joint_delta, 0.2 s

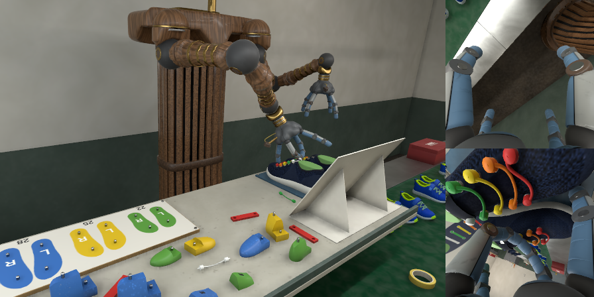R joints 4 94 -122 125 32 -67 26, 503 191 95, 49 37 -79, -48 87 11, 0, tips 0 -7 161, 128 0 170, 0 7 161, -128 0 171. L joints -56 -66 102 135 80 -115 97, 267 605 219, 0 0 -100, 0 -100 0, 195, tips 0 110 179, 110 0 179, 0 -110 179, -110 0 179. Torso joints 492. Base. Camera 1336 -947 557, -74 60 -31, 62 79 4

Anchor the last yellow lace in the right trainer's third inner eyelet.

R511499513522500479521512t500492501i519500486m500509502r484500489 L501500500502501500501500 B500500500
